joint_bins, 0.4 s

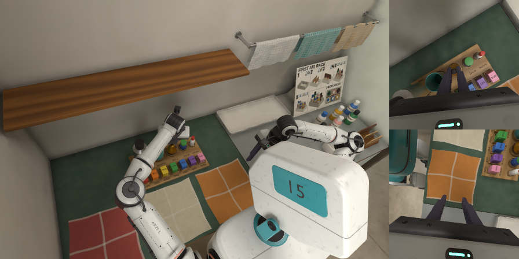R joints 112 66 -85 128 -63 92 -22, 324 -207 911, 1 21 -98, 100 -4 0, 50. L joints 104 19 -98 75 -86 74 31, 604 52 865, 29 -14 -95, -42 -91 0, 15. Torso joints 205. Base. Camera 39 354 1792, 50 -37 -79, -47 -88 12

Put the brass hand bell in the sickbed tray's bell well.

128 128 128 128 128 128 128 99 124 129 126 130 124 123 130 15 128 128 128 128
